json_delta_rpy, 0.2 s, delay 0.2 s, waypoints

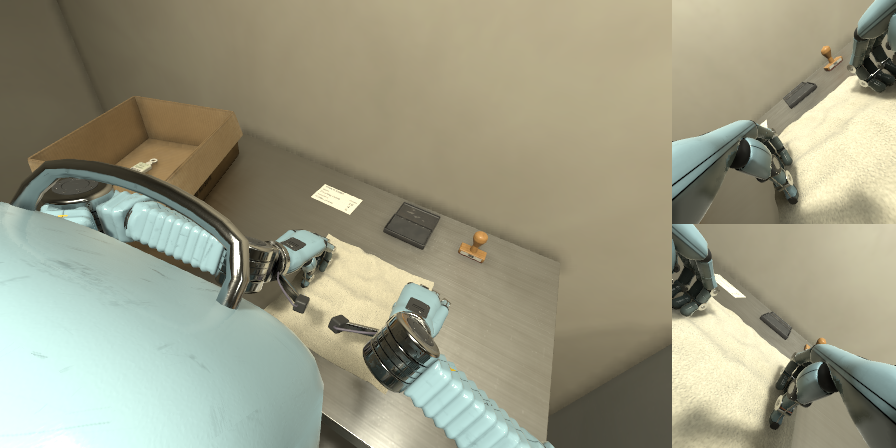R 503 -77 916, 1 0 -100, 100 0 1, 37, tips 16 62 127, 25 116 127, 7 116 127, -12 117 123, -28 119 106. L 499 132 918, 1 1 -100, -100 -1 -1, 37, tips 16 -63 127, 25 -116 127, 7 -116 127, -12 -117 122, -28 -120 106. Camera 135 -91 1462, 66 33 -68, 51 -85 9

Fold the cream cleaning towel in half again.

{"right": {"position": {"x": -0.1, "y": -0.1, "z": -3.1}, "rotation": {"roll": -0.1, "pitch": 0.1, "yaw": 0.0}, "thumb": {"thumb_x": 0.1, "thumb_y": -0.1, "thumb_z": 0.0}, "index": {"index_x": 0.0, "index_y": 0.7, "index_z": 0.2}, "middle": {"middle_x": 0.0, "middle_y": 0.1, "middle_z": -0.3}, "ring": {"ring_x": 0.0, "ring_y": 0.2, "ring_z": 0.0}, "little": {"little_x": 0.0, "little_y": 0.2, "little_z": 0.0}}, "left": {"position": {"x": 0.4, "y": 0.0, "z": -1.9}, "rotation": {"roll": 0.0, "pitch": 0.9, "yaw": -0.2}, "grip": 0.35, "thumb": {"thumb_x": -0.1, "thumb_y": 1.3, "thumb_z": -0.3}, "index": {"index_x": 0.0, "index_y": -0.7, "index_z": 0.3}, "middle": {"middle_x": 0.0, "middle_y": -0.2, "middle_z": 0.0}, "ring": {"ring_x": 0.0, "ring_y": -0.2, "ring_z": 0.0}, "little": {"little_x": 0.0, "little_y": -0.2, "little_z": 0.0}}}
